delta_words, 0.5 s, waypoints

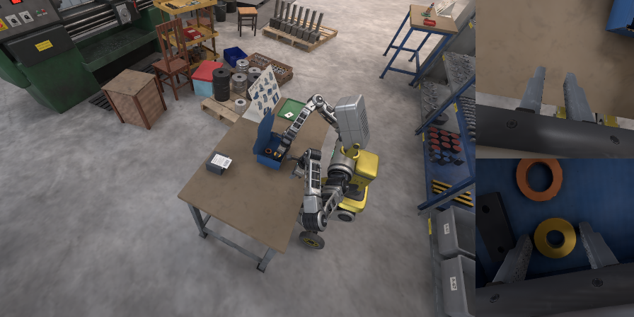R 293 1063 859, -18 98 10, 47 0 89, 60. L 317 917 594, -21 97 11, 46 0 89, 24. Base. Camera 1081, 1 79 61, 100 -2 0

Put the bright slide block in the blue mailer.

R right 1 up 81 away 1 cw 1 L near 1 B499500500
